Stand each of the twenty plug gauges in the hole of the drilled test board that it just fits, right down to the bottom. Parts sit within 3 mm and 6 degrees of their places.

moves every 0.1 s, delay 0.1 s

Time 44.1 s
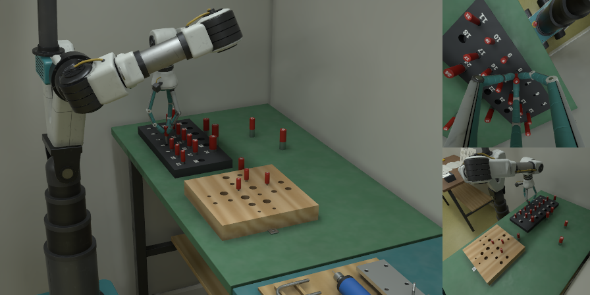C524 R454718786500600500427500568008t500490698i509505699m490506699e496618711

R518456466
R524466455
R529478446
R531488441e494510424
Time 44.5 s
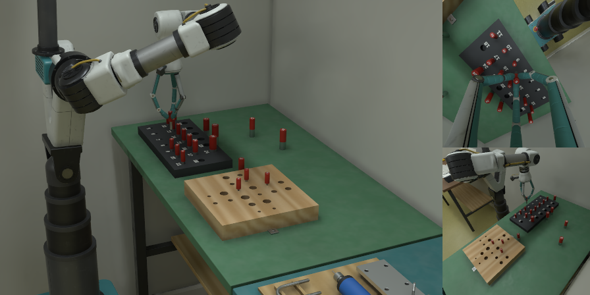C524 R462703772500600501427500568008t500490698i509505699m490506699e495616691

R533495440e491516423
R533498439e486518424
R533499439e482523426
R533499440e478525428
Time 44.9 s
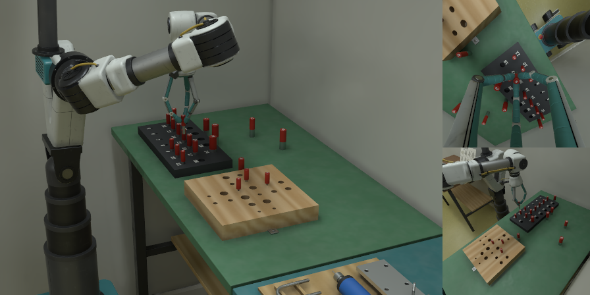C524 R473702755500600501427499568008t500490698i509505699m490506699e491621665

R532499440e474527432
R532499440e470527435
R533499439
R533499439
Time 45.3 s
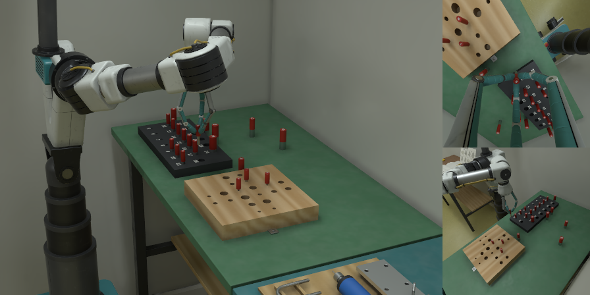C524 R484702734500600501427499568008t500490698i509505699m490506699e482630643

R533499439i483491493
R533499440
R533499440
R532500440
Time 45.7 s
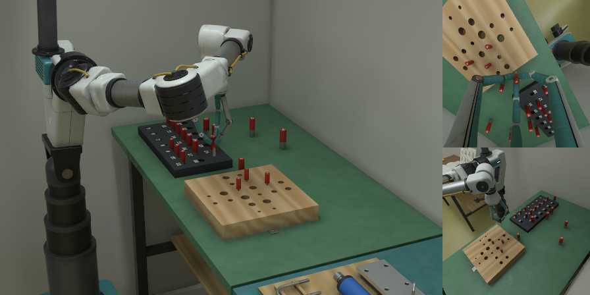C524 R498702711500600501427499568008t500490698i509505699m490506699e471641627

R533501439
R533502439
R533505439
R532508440
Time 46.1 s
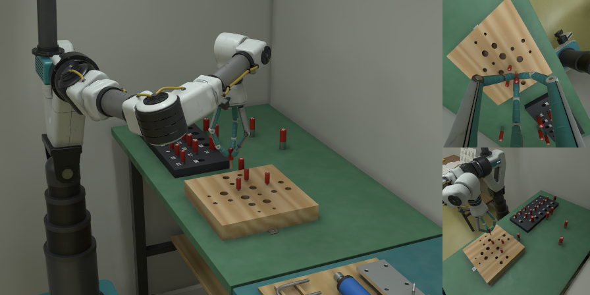C524 R509703691499600501427499568008t500490698i509505699m490506699e461649618

R532512442
R530515445
R525520454
R518522465
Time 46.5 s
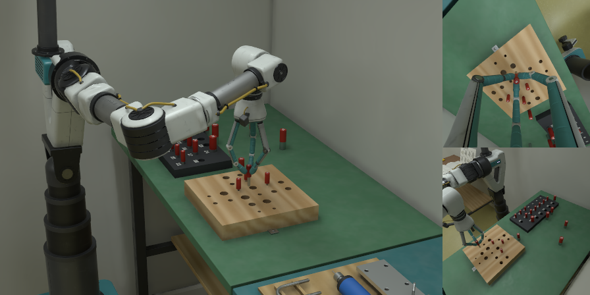C524 R520708672499600501427499568008t500490698i509505699m490506699e455654614

R510521480
R504517491
R500510498
R499504500499500499500
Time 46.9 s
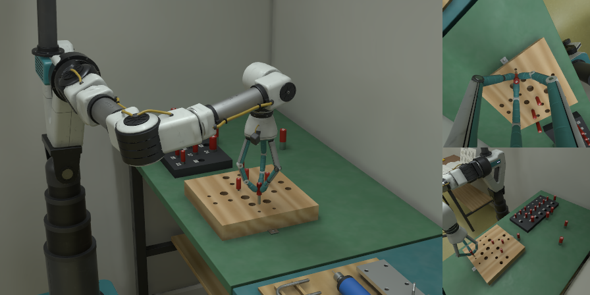C524 R523715667499600500427499568008t500490698i509505699m490506699e453655613

hold
hold
hold
R499501501501500501500
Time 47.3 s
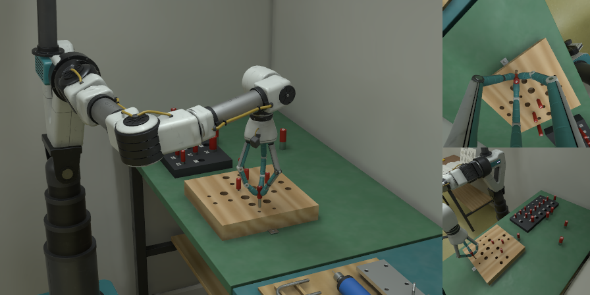C524 R523716667500600499427500568008t500490698i509505699m490506699e453655613

R499504500502500502500
R499506500
R499506500
R499505501t500511496i482491492m516489493
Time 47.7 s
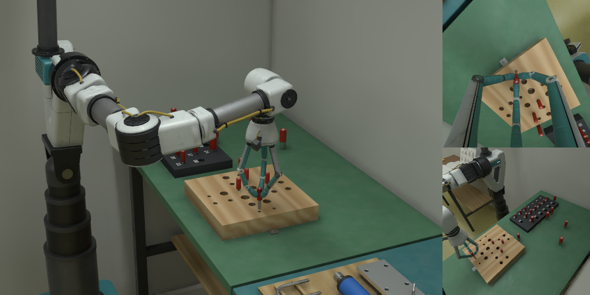C524 R523718667498600501427498568008t500490698i509505699m490506699e453655613

R499504501
R498504501
R498504500
hold
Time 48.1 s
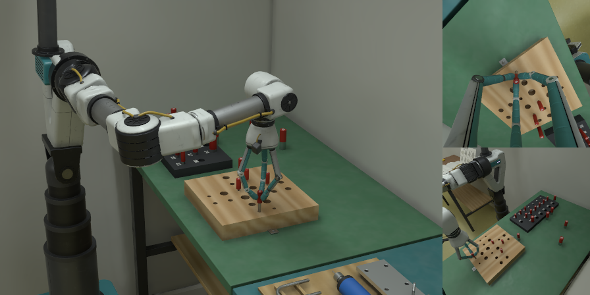C524 R523720667498600501427498568008t500490698i509506699m490505699e453656613

hold
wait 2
R499502501
R499506501
R499509501i483491493m517491493
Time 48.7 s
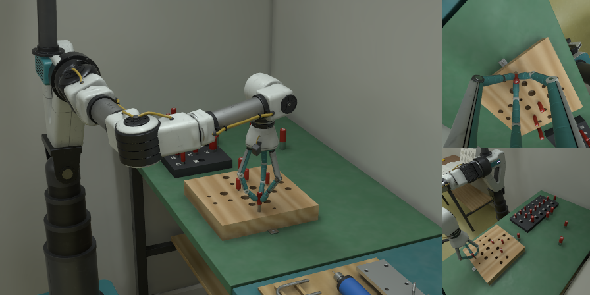C524 R523720667498600501427498568008t500490698i509506699m490505699e453656613

R498509501
R498507500
R498505500
hold
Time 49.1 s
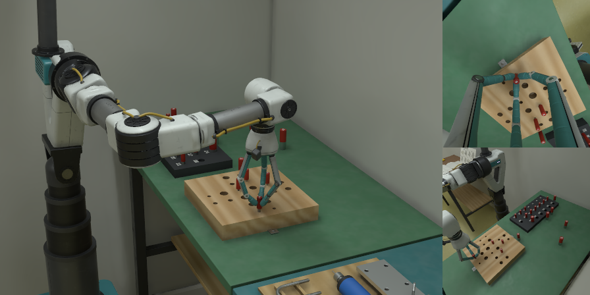C524 R523724667498600501427498568008t500490698i509506699m490506699e453656613

hold
hold
R499499501t500505499i491495497m509495497
Rt500501500i500500501m500500501
Rt500499500i501500500m499500500
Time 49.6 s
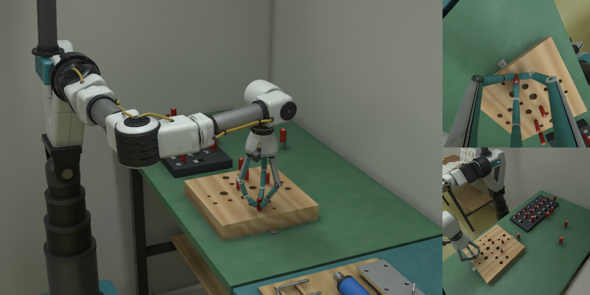C524 R523724667498600501427498568010t500490699i510506699m489506699e453656613

Rt500499500i501501500m499501500
Rt500498499i501501499m499501499
R499497501t500497500i502501500m498501500
R498492501t500497500
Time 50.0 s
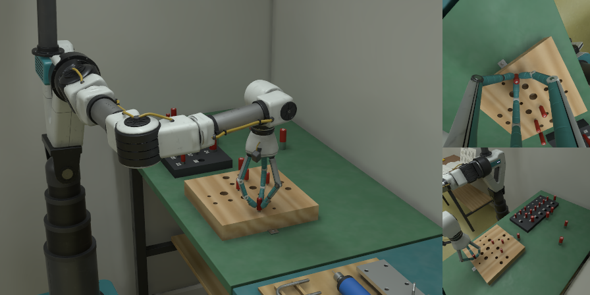C524 R523724667498600501427498568014t500487698i511507699m488507699e453656613

R498485501i503501500m498501500
R498477501t500498501
R497472504t500498501i502501500
R492471513
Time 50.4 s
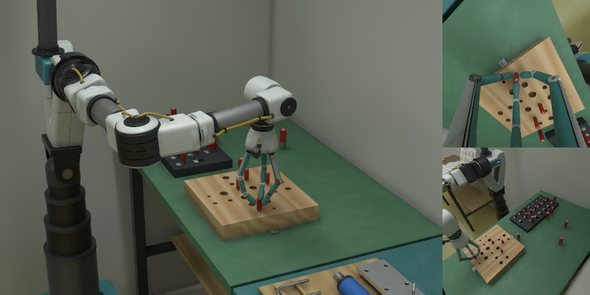C524 R523720667498600501427498568019t500484699i514508699m486508699e453656613

R485475525t500499500
R477482539t500499500
R471489549
R467494556
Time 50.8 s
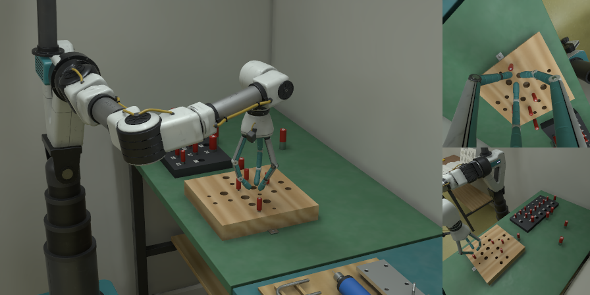C524 R517712677499600501427498568021t500483699i514508699m486508699e456654615

R465497559
R464498559500500500500
R464499559
R465499559
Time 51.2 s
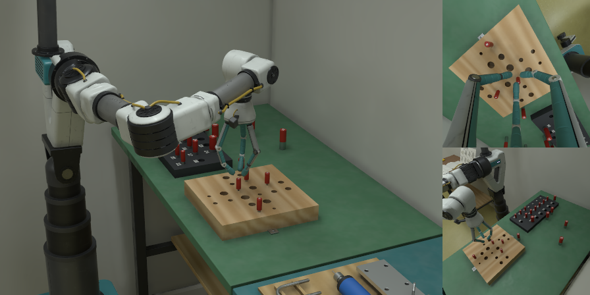C524 R506712696499600500427499568021t500483699i514508699m486508699e464650620

R465499559e528481525
R465499559e530477528
R465498559500500500500
R464498559
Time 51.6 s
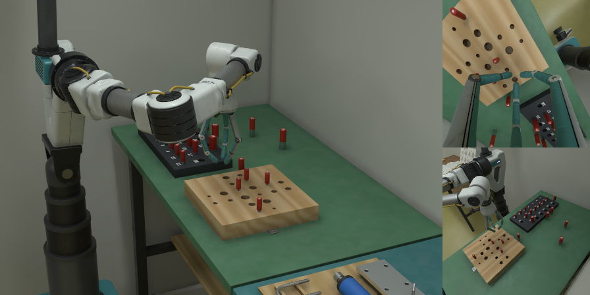C524 R496712714499600500427499568021t500483699i514508699m486508699e475643630

R465499559
R464499559
R465499559501500500500e532481552
R465499559e530481557
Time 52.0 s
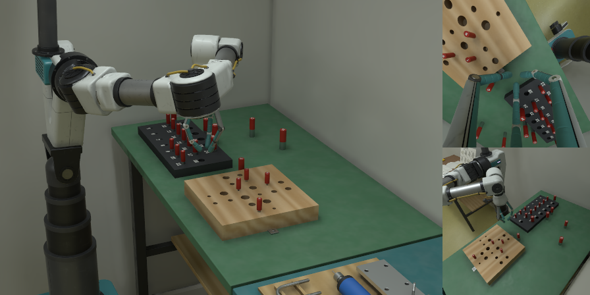C524 R483712735499600500427500568021t500483699i514508699m486508699e488636648

R465499559e527481561
R464500559e524484566
R465502558
R465505557500500500500
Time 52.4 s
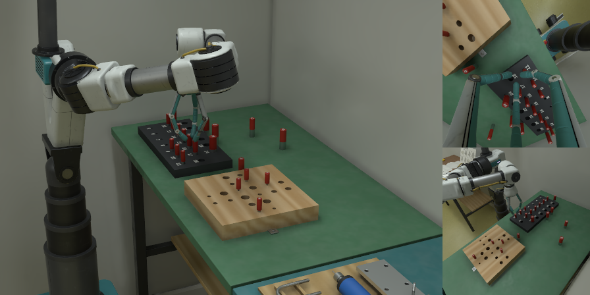C524 R473712752500600500427500568021t500483699i514508699m486508699e496629671

R466508555
R470512549
R476514540
R484514526
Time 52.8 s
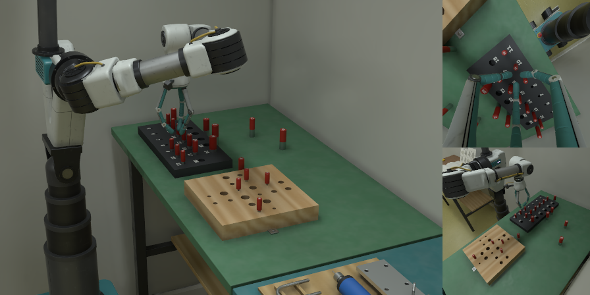C524 R462715770500600499427501568021t500483699i514508699m486508699e500628694

R491513514
R496509505
R498504501
hold
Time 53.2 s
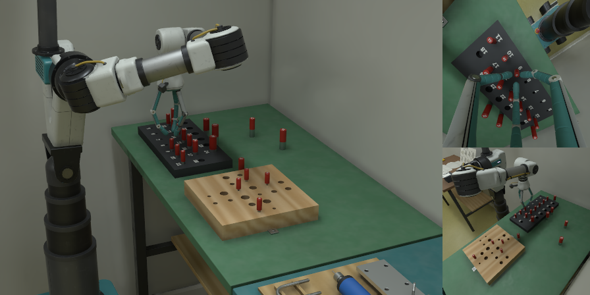C524 R459719775500600499427500568021t500483699i514508699m486508699e500629699

hold
hold
R499503500
R498508500
R498515500e501504501
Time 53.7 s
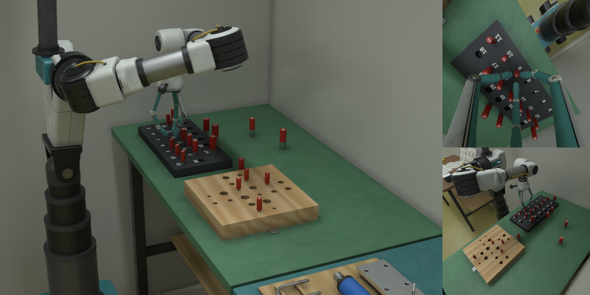C524 R459720775500600500427500568021t500483699i514508699m486508699e501630699

R498519500e502506501
R499518500e502508501
R498514500
R499508501
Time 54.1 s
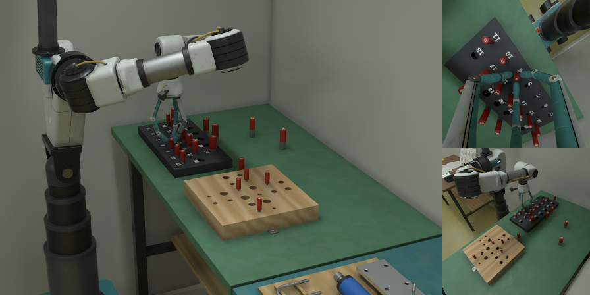C524 R459726775499600500427500568021t500483699i514508699m486508699e501632700

hold
hold
hold
R499500500t500503500i498499500m502499500
